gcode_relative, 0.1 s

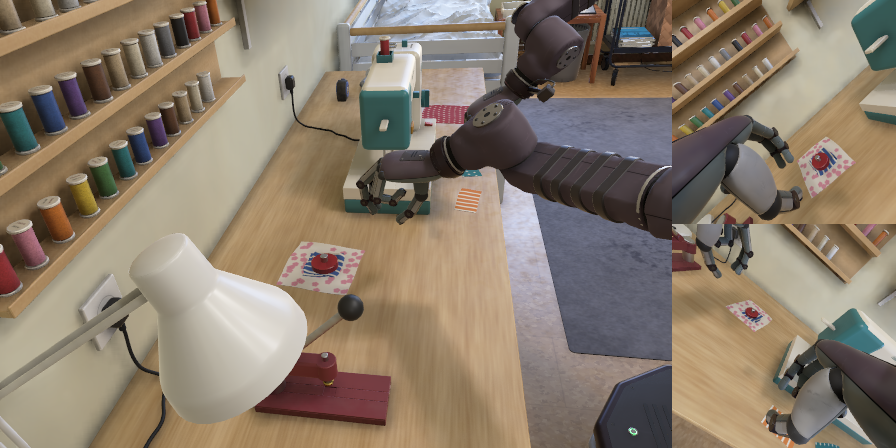R 601 -181 162, 0 0 -100, 100 0 0, 16, tips 15 19 139, 15 65 140, 7 35 80, -9 32 71, -22 32 63. L 774 55 178, 33 -8 -94, -91 21 -34, 32, tips 15 -18 140, 23 -65 140, 6 -66 140, -9 -32 70, -22 -32 62. Camera 677 841 674, 20 -81 -55, -98 -19 -8

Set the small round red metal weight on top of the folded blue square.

M2
